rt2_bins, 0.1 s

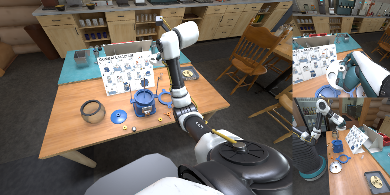R 546 -326 394, 36 34 -87, 69 -72 0, 8, tips 18 30 107, 19 61 108, 7 45 63, -10 43 56, -22 42 51. Base. Head -25 48. Camera 84 -35 711, 57 -28 -77, -42 -91 2

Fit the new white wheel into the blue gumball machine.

0 128 127 128 128 128 128 255 128 128 128 128 128 128 128 128 128 128 128 128 128 128 128 127 149 125 128 128
